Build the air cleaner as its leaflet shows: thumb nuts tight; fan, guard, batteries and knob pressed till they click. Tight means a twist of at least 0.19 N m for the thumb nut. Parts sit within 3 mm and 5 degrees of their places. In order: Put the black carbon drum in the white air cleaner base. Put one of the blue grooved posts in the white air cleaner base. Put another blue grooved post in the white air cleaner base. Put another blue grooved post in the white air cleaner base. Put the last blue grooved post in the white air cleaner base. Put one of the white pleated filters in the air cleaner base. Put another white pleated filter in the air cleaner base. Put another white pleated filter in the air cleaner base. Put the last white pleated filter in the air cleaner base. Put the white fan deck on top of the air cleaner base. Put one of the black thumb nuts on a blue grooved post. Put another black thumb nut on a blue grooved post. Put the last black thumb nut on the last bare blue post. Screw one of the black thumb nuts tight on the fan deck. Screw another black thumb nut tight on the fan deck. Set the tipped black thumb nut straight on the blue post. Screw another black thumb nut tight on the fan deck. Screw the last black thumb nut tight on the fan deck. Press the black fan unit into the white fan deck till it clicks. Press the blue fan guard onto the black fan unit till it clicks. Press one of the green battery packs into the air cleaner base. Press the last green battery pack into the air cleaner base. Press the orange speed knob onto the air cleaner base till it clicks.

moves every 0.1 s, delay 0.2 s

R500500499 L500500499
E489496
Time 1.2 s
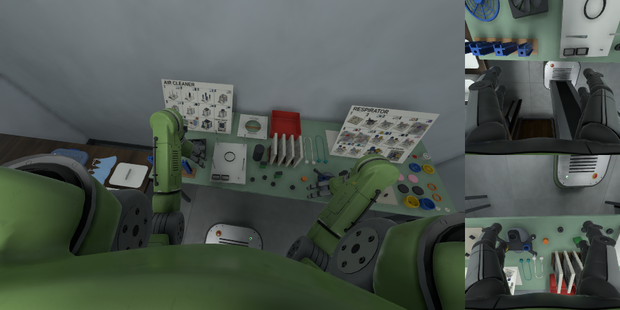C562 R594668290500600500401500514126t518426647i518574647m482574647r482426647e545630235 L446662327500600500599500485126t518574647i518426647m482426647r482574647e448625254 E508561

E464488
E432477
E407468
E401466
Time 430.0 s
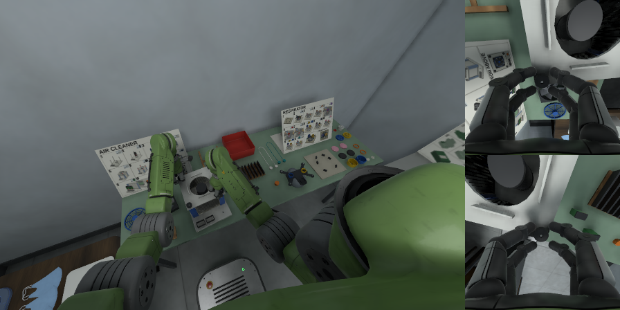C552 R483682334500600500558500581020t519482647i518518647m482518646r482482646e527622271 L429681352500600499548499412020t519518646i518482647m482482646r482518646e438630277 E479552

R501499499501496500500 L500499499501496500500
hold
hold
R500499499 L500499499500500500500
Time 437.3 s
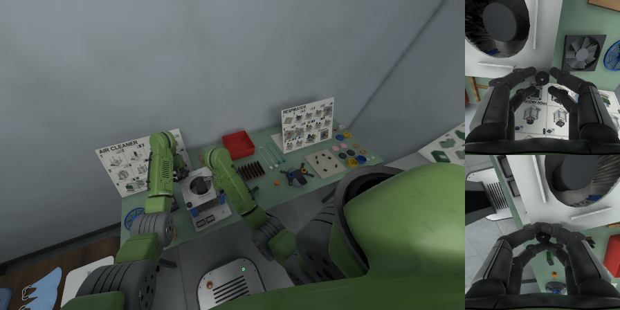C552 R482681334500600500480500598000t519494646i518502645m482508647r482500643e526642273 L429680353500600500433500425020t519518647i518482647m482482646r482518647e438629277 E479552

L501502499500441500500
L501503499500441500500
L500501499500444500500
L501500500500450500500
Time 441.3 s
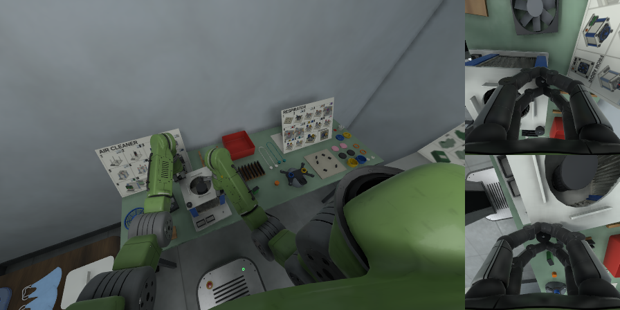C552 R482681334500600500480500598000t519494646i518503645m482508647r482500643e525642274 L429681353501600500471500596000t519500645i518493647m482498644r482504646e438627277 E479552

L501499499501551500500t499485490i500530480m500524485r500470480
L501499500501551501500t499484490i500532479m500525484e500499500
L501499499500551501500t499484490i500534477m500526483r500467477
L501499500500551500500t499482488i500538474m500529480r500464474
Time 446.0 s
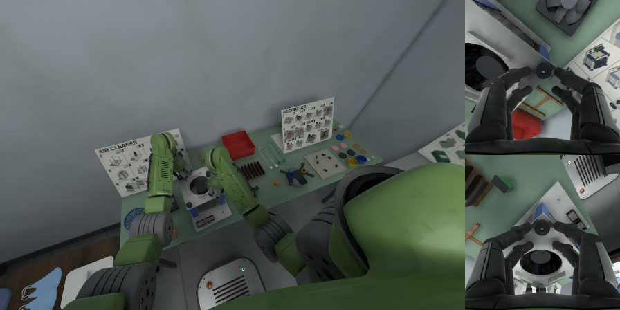C552 R478681335493600502473500404030t518478646i518523646m482523646r482477646e526634272 L431681356504600506411500546028t519522647i518477647m482477647r482523647e438629276 E479552

Rt500505500i500495500m500495500r500504500 Lt500494500i500506500m500505500r500495500
Rt500505500i500495500m500496500r500504500 Lt500499500i500506500m500505500r500495500
Rt500505500i500495500m500495500r500504500 Lt500500499i500501499m500505500r500495500
Rt500499500i500501500m500495500r500504500 Lm500505500r500495500
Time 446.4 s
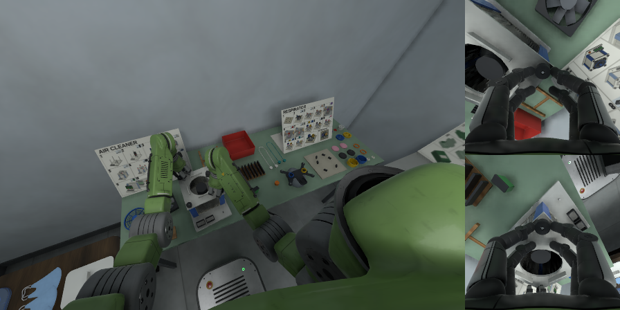C552 R478681335493600502473500404021t518482647i518519647m482518646r482482646e526634272 L431681356504600506411500546022t519519648i518481648m482483647r482517647e438629276 E479552

Ri500500499m500495500r500504500 Lm500505500r500495500
Rm500495500r500504500 Lm500505500r500495500
Rm500495500r500504500 Lm500505500r500495500
Rm500495500r500504500 Lm500505500r500495500
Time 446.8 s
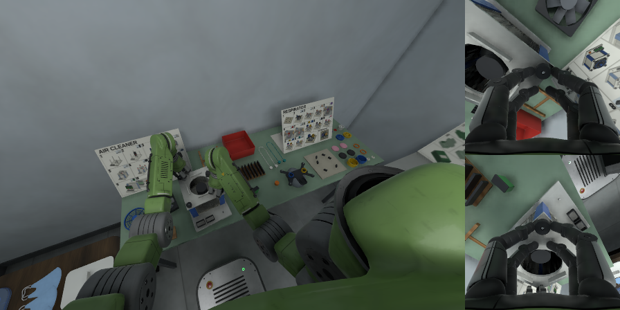C552 R478681335493600502473500404023t518481647i518520646m482513646r482486646e526634272 L431681356504600506411500546023t519520647i518481647m482488647r482512647e438629276 E479552

Rm500495500r500504500 Lm500505500r500494500
R501499499501501500500i500501500m500495500r500504500 L500499499500502500500m500505500
R501499500501509500500m500496500r500504500 L501499498500509500500t500488496i500518494m500516492r500484492
R501499501500518500500r500504500 L502499498500517500500t500476489i500534483m500531479r500469479
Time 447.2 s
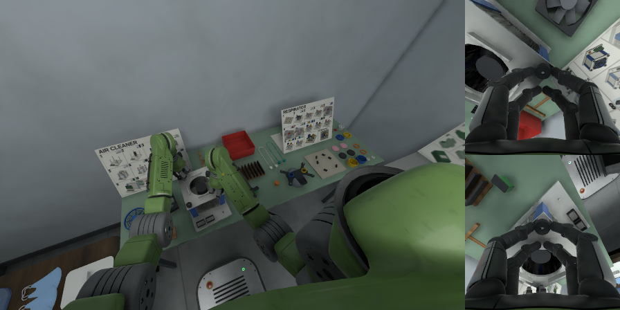C552 R478681335493600502472500404023t518481647i518520646m482507647r482491646e526634272 L431681356504600506412500547023t519520647i518481647m482493647r482507647e438629276 E479552

R501499502500523500500t500502499i500499500m500498499r500501499 L503499497500522500500t500468482i500544471m500540467r500459466
R502500502500523500500t500514495i500481493m500481490r500518491 L503499497500524500500
R502500502500523500500t501526488i500465482m500466477r500533478 L503499497501524500500t500468482i500543471m500539468
R502499501500522500500t501532482i500457473m500459466r500541468 L503498496501522500500t499469483i500543472m500539469
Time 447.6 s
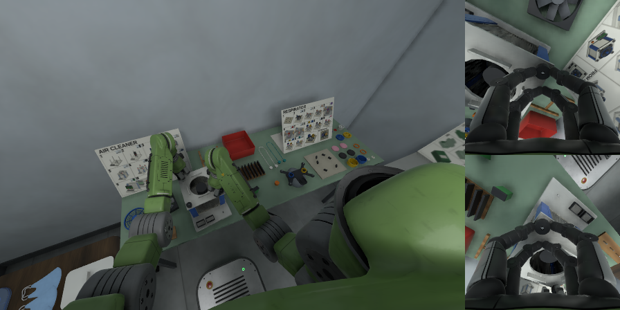C552 R479681336494600504443500418019t518483646i518518646m482504646r482493646e526635272 L432681355506600505432500573016t519516645i518484646m482495645r482504646e438628276 E479552

R501499500500514500500 L502498497500514500500
Rm500459467
Rt501531482m500460467
R500499499500501500500
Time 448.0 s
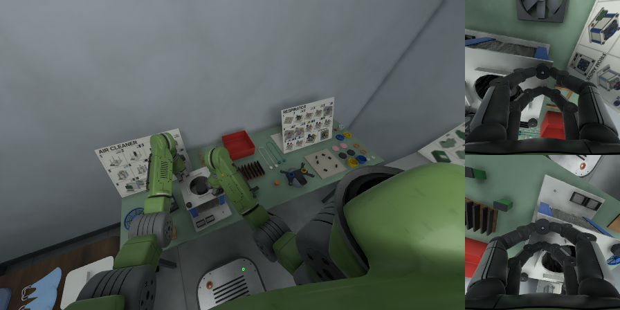C552 R479681337495600505431500428017t518484646i518517645m482503645r482494645e526636272 L432681355506600504444500583016t519516645i518484646m482495645r482504646e438628276 E479552

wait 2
R501499499500509501500 L501498498500509500500
R502499500500517501500 L501498496500517500500
R503499500500522500500 L501498496501521501500
R503499500500521500500 L501499496501520501500
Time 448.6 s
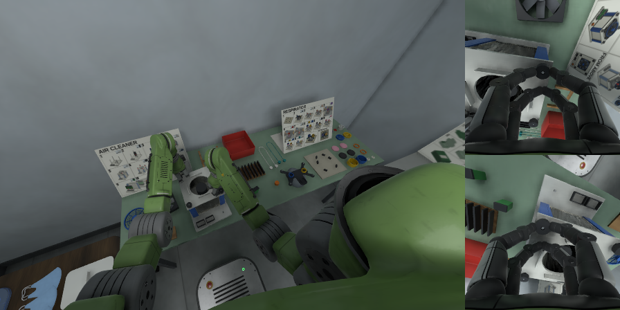C552 R479681337495600505425500434017t518484646i518517645m482503645r482494645e526637272 L433681354507600503451500587016t519516645i518484646m482495645r482504646e438628276 E479552

R501499500500514500500 L501498497500513500500
hold
hold
R499498502501500500500 L500499498500509500500
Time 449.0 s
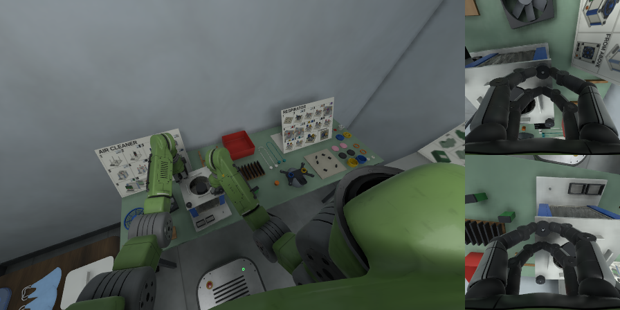C552 R480681337496600506412499453015t519485645i518517645m482503645r482494645e526637273 L433681354507600502471500596016t519516646i518484646m482495645r482504646e438627276 E479552

L501499496500517501500
L501499496500521501500
L500499496500520500500
L500498497500513500500
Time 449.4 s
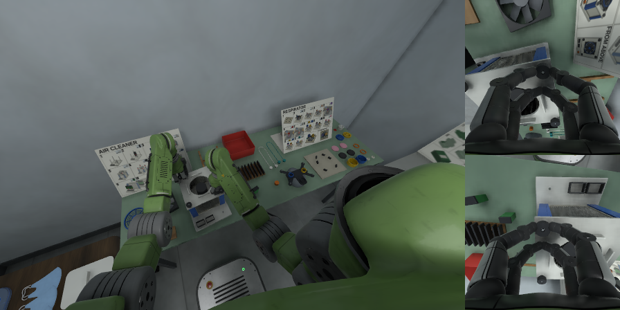C552 R480681337496600506412500453015t519485645i518517645m482503645r482494645e526637272 L433681353507600501486500599016t519516645i518484646m482495645r482504646e438627276 E479552

hold
L500499499
L500499499500501500500
L500499499500503500500
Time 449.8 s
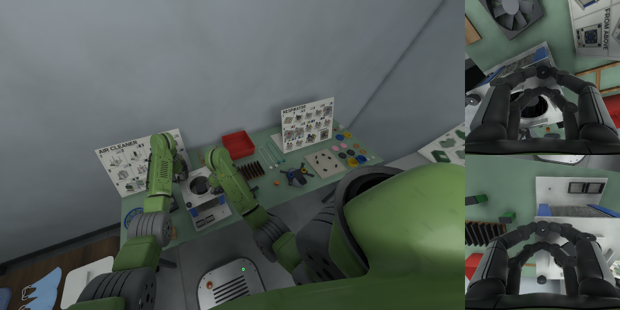C552 R480681337496600506412500453015t519485645i518517645m482503645r482494645e526637272 L433681353507600500500500600016t519516645i518484646m482495645r482504646e438627276 E479552

L500499498500509500500
L500499497500516500500
L500499496500521500500
L499499496500521500500
